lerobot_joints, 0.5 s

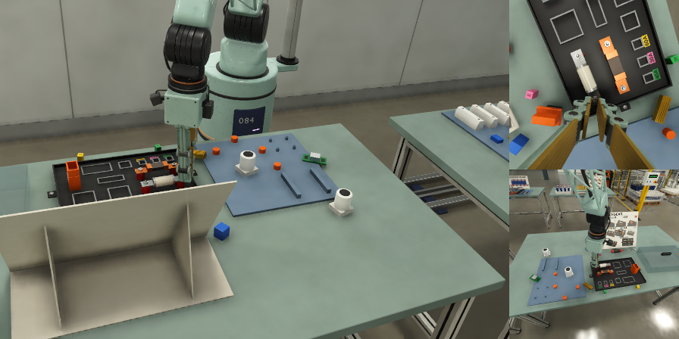R joints 34 34 110 0 36 85, 622 -392 856, 0 0 -100, -87 49 0, 13. Torso joints 5. Base. Camera 1671 -718 1617, -74 37 -56, 38 92 10
{"j1.pos": 33.6, "j2.pos": 33.6, "j3.pos": 110.5, "j4.pos": 0.4, "j5.pos": 35.8, "j6.pos": 85.5, "grip.pos": 8, "t1.pos": 5.0, "forward.pos": 0.0, "left.pos": 0.0, "turn_left.pos": 0.0}

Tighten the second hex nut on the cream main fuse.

{"j1.pos": 34.1, "j2.pos": 33.0, "j3.pos": 111.8, "j4.pos": 0.5, "j5.pos": 35.1, "j6.pos": 37.5, "grip.pos": 8, "t1.pos": 5.0, "forward.pos": 0.0, "left.pos": 0.0, "turn_left.pos": 0.0}
